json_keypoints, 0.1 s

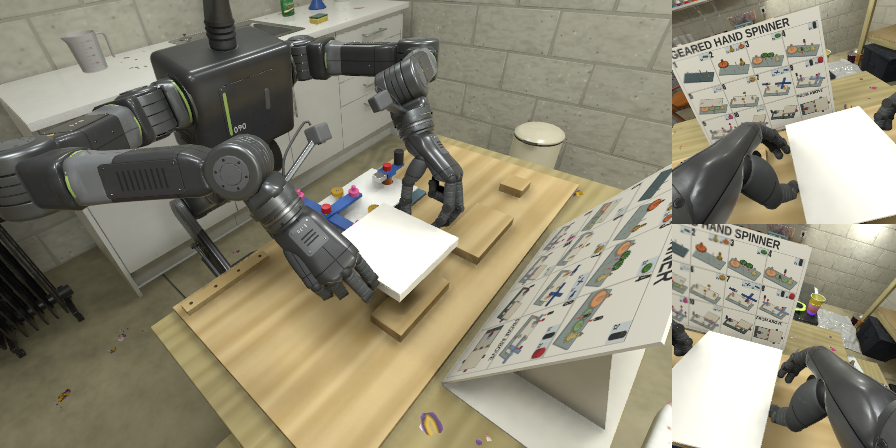R 626 -209 118, 1 39 -92, 98 -16 -6, 40, tips 14 19 125, 24 74 126, 6 74 125, -10 40 66, -21 39 59. L 626 -32 118, 0 -39 -92, -99 -14 6, 40, tips 14 -20 124, 24 -75 126, 6 -74 126, -10 -41 66, -22 -40 59. Base. Camera 879 -467 519, -57 52 -64, 72 69 -8
{"right": {"points": [624.2, -254.8, 228.8, 596.0, -203.6, 119.8, 655.0, -213.4, 116.4], "thumb": [14.5, 19.4, 124.9], "index": [23.7, 74.4, 125.8], "middle": [6.4, 74.4, 125.5], "ring": [-9.7, 40.0, 66.0], "little": [-21.5, 39.5, 59.2]}, "left": {"points": [625.9, 14.0, 229.1, 596.5, -36.3, 120.0, 655.4, -28.1, 116.6], "thumb": [14.4, -19.9, 124.2], "index": [23.9, -74.5, 125.8], "middle": [6.4, -74.3, 125.6], "ring": [-9.9, -40.6, 65.5], "little": [-21.8, -39.5, 59.2]}, "base": [0.0, 0.0, 0.000]}

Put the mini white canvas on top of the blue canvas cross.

{"right": {"points": [571.0, -243.6, 238.5, 541.6, -192.8, 129.6, 600.9, -201.6, 126.1], "thumb": [16.9, 19.1, 125.2], "index": [24.8, 73.7, 125.8], "middle": [6.5, 75.2, 125.5], "ring": [-9.8, 40.0, 66.1], "little": [-21.2, 39.4, 58.6]}, "left": {"points": [570.7, 20.1, 238.6, 540.0, -31.0, 130.0, 600.6, -22.9, 126.3], "thumb": [17.2, -19.1, 124.4], "index": [25.0, -74.9, 126.0], "ring": [-9.9, -40.5, 64.9], "little": [-21.3, -39.5, 58.6]}, "base": [0.1, -0.1, 0.000]}
